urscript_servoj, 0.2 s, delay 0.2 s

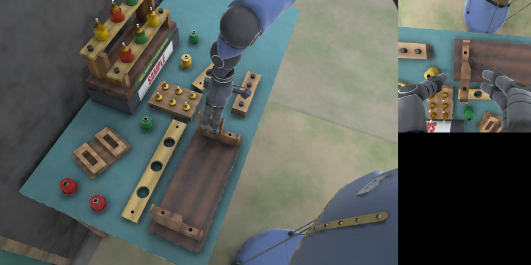R joints 122 27 -117 127 -63 16 76, 588 -62 166, -1 3 -100, -35 94 3, 75, tips 0 -49 177, 15 48 178, -15 48 178. Torso joints 630. Base. Camera 289 363 944, 33 -38 -86, -73 -68 2
servoj([2.1247, 0.4789, -2.0416, 2.2158, -1.0922, 0.2719, 1.3338])
rq_move(129)
set_thumb([0.000, -0.049, 0.177])
set_index([0.015, 0.048, 0.178])
set_middle([-0.015, 0.048, 0.178])
set_torso([0.630])
set_base([0.000, 0.000, 0.0000])

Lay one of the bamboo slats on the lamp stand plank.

servoj([2.1839, 0.5467, -2.0348, 2.1765, -1.1455, 0.3548, 1.4224])
set_thumb([0.000, -0.050, 0.177])
set_index([0.015, 0.049, 0.178])
set_base([0.000, 0.000, 0.0001])
